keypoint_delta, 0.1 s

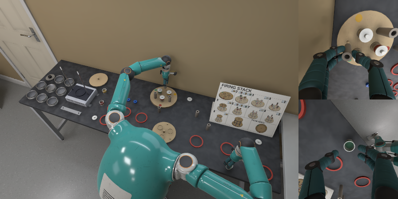R 439 1120 402, 0 100 0, -88 0 -48, 48, tips 0 -33 146, 12 31 147, -12 32 147. L 78 1100 1036, -1 100 -1, -20 -1 -98, 13, tips 0 15 145, 12 -15 147, -12 -15 147. Base. Camera 1200, -4 78 62, 100 5 0

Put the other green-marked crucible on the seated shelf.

R499516498495500497506500503t500505500i500496500m500496500 L502510496504500518499500492t500494498i500505499m500505499 B500500500
